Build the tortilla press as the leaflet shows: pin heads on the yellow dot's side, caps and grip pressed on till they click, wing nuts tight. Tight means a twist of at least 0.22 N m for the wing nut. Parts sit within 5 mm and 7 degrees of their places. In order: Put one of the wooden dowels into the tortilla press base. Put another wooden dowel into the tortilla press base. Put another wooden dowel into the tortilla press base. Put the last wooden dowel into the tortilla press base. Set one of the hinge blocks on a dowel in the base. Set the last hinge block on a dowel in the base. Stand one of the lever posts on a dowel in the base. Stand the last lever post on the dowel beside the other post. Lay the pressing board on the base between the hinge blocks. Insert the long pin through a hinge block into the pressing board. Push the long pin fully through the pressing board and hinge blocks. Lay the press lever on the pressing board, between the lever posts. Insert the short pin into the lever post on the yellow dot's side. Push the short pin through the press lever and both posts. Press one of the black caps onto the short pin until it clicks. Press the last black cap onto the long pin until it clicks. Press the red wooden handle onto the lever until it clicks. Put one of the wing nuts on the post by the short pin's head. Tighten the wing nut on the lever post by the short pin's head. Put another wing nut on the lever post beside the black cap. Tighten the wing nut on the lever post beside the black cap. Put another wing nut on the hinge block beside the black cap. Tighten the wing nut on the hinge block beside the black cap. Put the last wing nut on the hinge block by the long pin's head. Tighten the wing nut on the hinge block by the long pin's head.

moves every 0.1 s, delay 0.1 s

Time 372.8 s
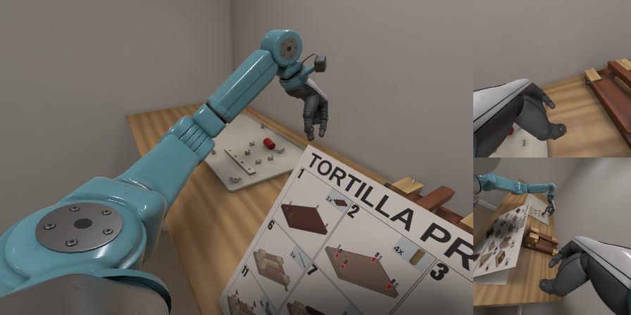C532 R591506223500600500499500600017t515524624i515569625m507544574e593512154 L549559376517591463430485430024t515480624i515427626m506457574e471555354 E560531

L496496476489495491500
hold
hold
L500501500
hold
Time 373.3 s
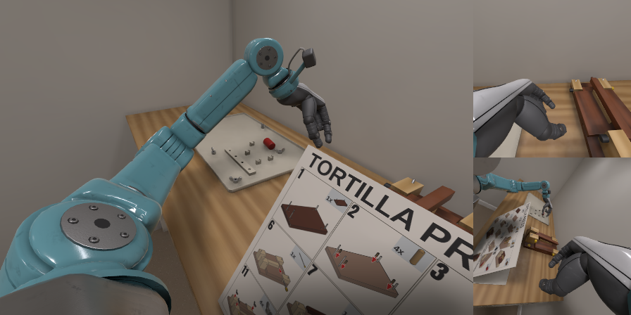C532 R591506223500600500499500600017t515524624i515569625m507544574e593512154 L548556364533581451434483427024t515480624i515427626m506457574e462560353 E560531

B499503497
B498511489
B495523478
B493536467
B491546457
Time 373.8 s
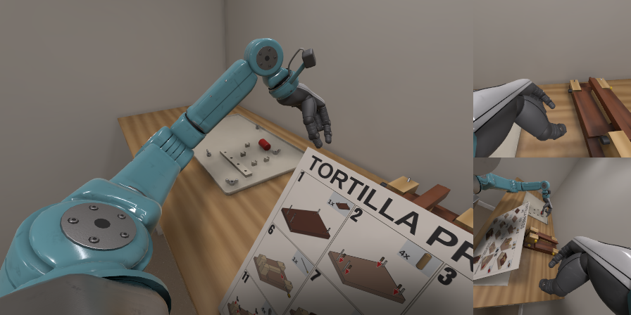C532 R591506223500600500499500600017t515524624i515569625m507544574e594512154 L548556364532581451434482427024t515480624i515427626m506457574e461560352 E560531

B490554449
B489559443
B489562441
B489563440
B489561442
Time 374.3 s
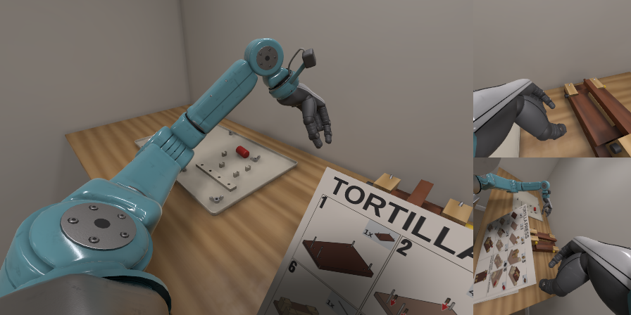C532 R591506223500600500499500600017t515524624i515569625m507544574e597512154 L548556364533581451434482427024t515480624i515427626m506457574e462560350 E560531

B490556447
B491548453
B492539461
B494529472
B497517484
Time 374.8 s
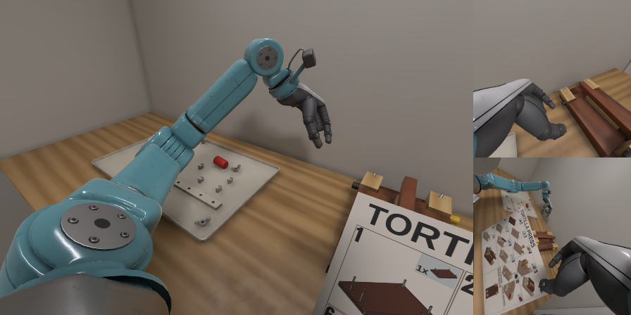C532 R591506223500600500499500600017t515524624i515569625m507544574e595512154 L548556364533581451434482427024t515480624i515427626m506457574e462560351 E560531

B499506494
hold
hold
hold
hold
